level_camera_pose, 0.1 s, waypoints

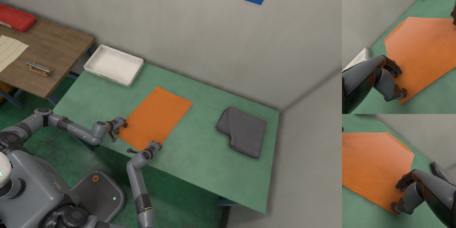R -32 1143 304, 0 100 1, 57 -1 82, 41, tips 17 18 124, 26 76 125, 6 76 125, -15 77 121. L -236 1143 438, 0 100 0, -57 0 -82, 42, tips 17 -17 123, 26 -76 125, 6 -76 125, -15 -76 121. Base. Camera 1162, 7 90 44, 100 -8 0
R492786326500600501557499582041t500500500i500500500m500500500r500500500 L441786360500600500443500418042t500500500i500500500m500500500r500500500 B500500500

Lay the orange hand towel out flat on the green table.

R490786322500600500557500582042t500498500i500500499r500499500 L439786356499600500443499418043i500501500
